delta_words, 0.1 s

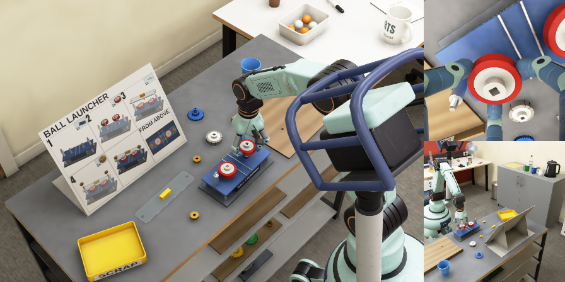R 86 1267 1111, 0 100 -1, -98 0 19, 49, tips 0 -32 146, 29 17 146, -28 17 146. Base. Camera 1367, -1 75 67, 100 2 0

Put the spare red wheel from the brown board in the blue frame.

R down 6 tipaway 0 close 15t500516495i480489492m520489492 B500500500
